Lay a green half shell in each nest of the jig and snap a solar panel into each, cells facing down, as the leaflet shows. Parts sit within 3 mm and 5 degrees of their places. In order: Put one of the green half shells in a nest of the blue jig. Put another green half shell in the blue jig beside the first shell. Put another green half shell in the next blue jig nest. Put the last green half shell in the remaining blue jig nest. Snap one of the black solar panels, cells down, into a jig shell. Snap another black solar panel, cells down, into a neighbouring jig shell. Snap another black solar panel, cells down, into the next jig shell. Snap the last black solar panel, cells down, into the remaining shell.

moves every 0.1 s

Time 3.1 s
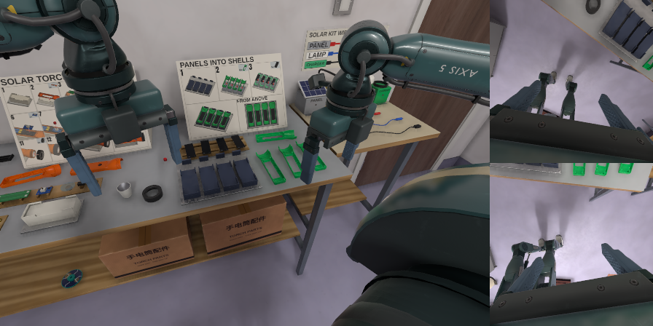C540 R539578338500600500582500557110e607530308 L458562318500600499582501557110e409509260 E465540

hold
B503500498
B511498494
B522496488
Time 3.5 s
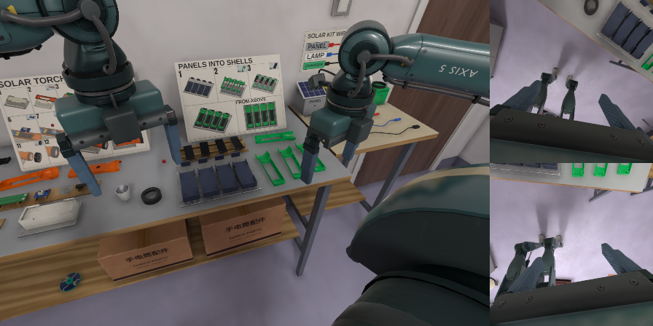C540 R539578338500600501582500557110e607530308 L458562318500600499582501557110e409509260 E465540

B534494481
B544492476
B551491472
B556490469
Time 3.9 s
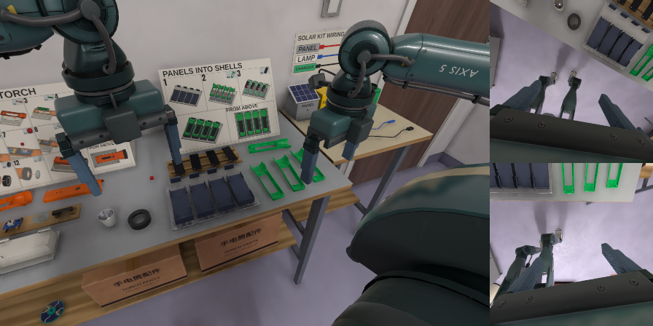C540 R539578338500600501582500557110e608530306 L458562318500600499582501557110e410509257 E465540

B561488465
B564487464
B565487464
B563488465
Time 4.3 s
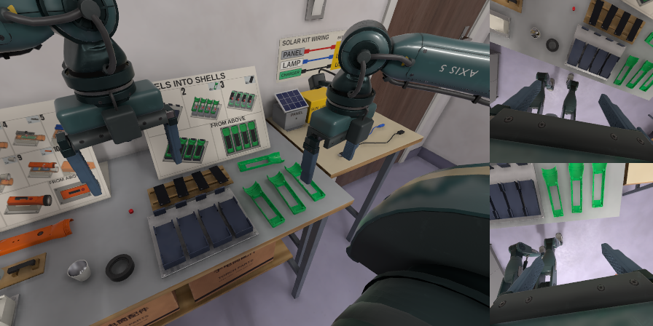C540 R539578338500600500582500557110e608530306 L458562318500600499582501557110e411509256 E465540

B559489466
B554490469
B547491473
B538493479
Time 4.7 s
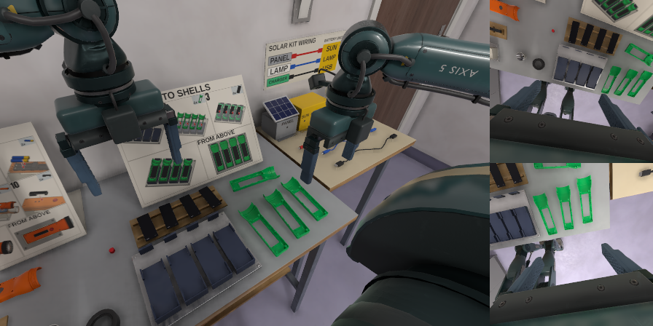C540 R539578338500600500582500557110e608530306 L458562317500600499582501557110e410509257 E465540

B529495484
B518497490
hold
hold
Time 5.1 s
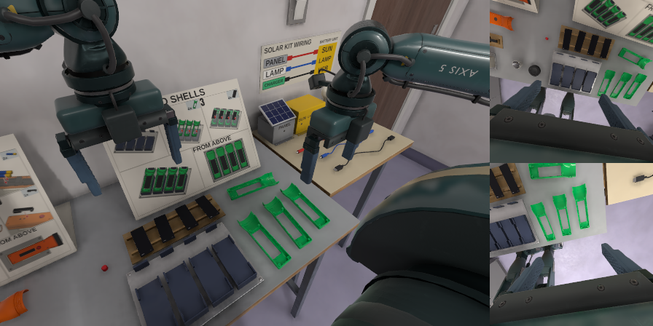C540 R539578338500600500582500557110e607530307 L458562317500600499582501557110e409509260 E465540

hold
hold
hold
hold
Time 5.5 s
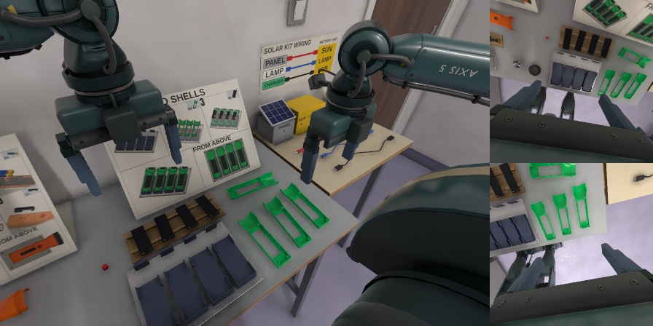C540 R539578338500600500582500557110e607530308 L458562318500600499582501557110e409509260 E465540

hold
hold
R500505500e500505500 L500505500e500505500
R500513500e500513500 L500513500e500513500
R500521500e500519500 L500521500e500520500
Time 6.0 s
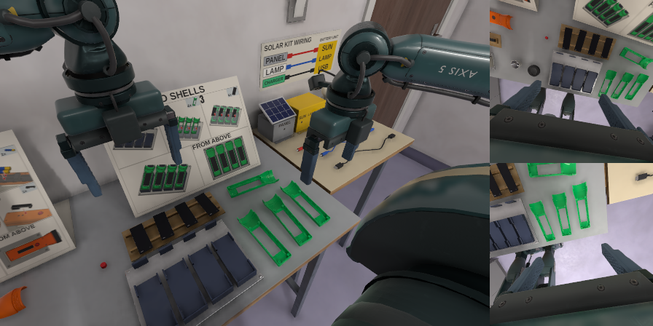C540 R539578338500600500582500557110e607529308 L458562318500600499582501557110e409508260 E465540

R500525500e500521499 L500525500e500523500
R500525500e500521499 L500526500e499524501
R500523500e500520500 L500523500e499522501
R500517500e500519500 L500517500e500518500
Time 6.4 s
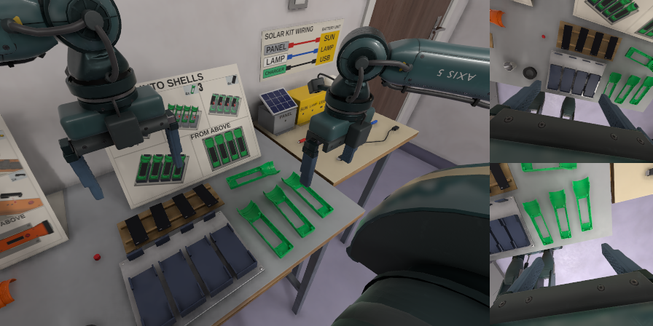C540 R539580338500600500582500557110e608529307 L458564318500600499582501557110e409509261 E465540

R500509500e500517501 L500509500e501513499
hold
hold
hold
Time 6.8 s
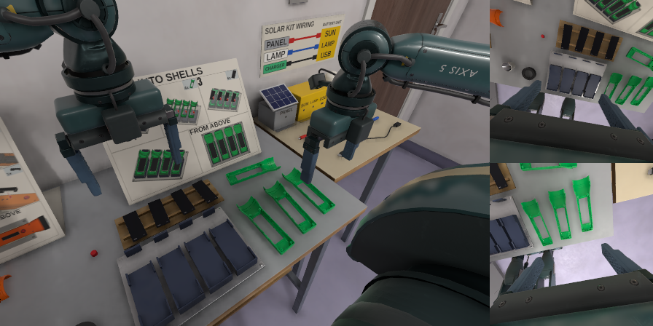C540 R539578338500600500582500557110e607531308 L458562318500600499582501557110e409509260 E465540

hold
hold
E509506
E524516
E536524
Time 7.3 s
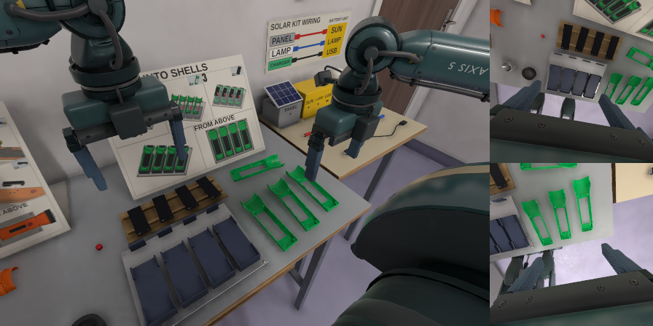C542 R543577336500600500584500554110e610530304 L461562319500600499584501554110e410509264 E467542

E532521
hold
hold
hold
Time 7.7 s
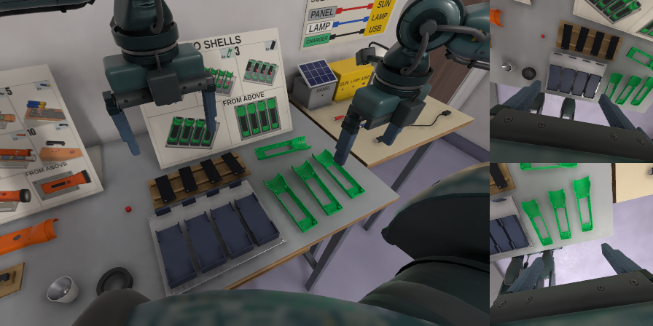C546 R554576332500600500590500544110e618529292 L471560324500600499589501545110e415508274 E474546

hold
hold
hold
R489509499500500500460 L489500493
R477518498501499501460 L478500485
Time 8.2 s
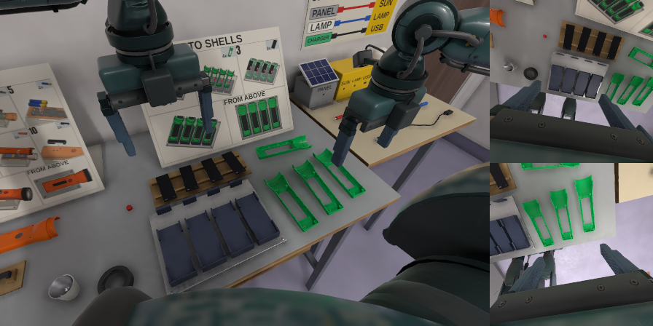C546 R551579331499600501590500544100e617531294 L468560321499600499589501545110e413507273 E474546

R466526498502498501460 L469501480
R461529499502499501466 L467502477
R460533499502499501500 L466502475
R462535498503498501500 L464501474e468499471
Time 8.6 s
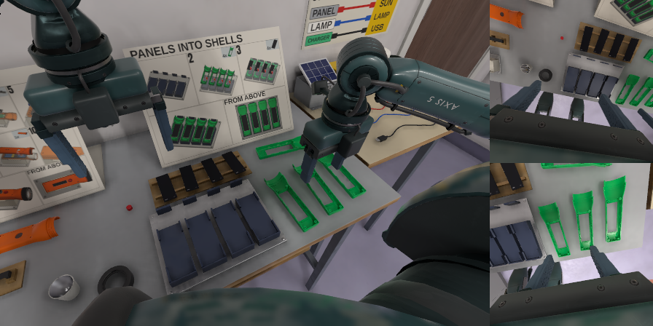C546 R535592331498600504589500546064e608552308 L453561311500600499590500545110e398508264 E474546

R469536498503498501500 L463500474
R477537498502498502500 L464499473
R487532499 L464499474
R494525499501500501500 L463498474
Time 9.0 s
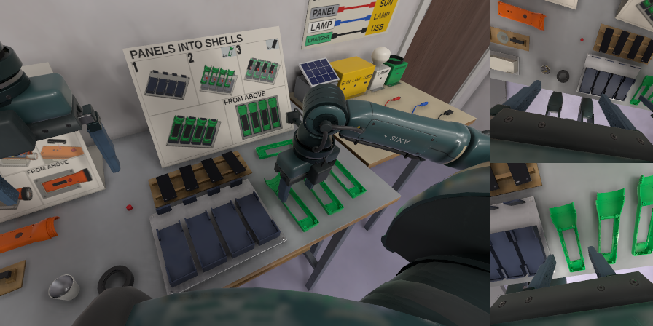C546 R526607330496600506588501548062e600564311 L437561300500600499590500545110e385509249 E474546

R498515500 L463499475e477506463
R500508501 L463500475e480506462
R501504501 L463501475
L465501476
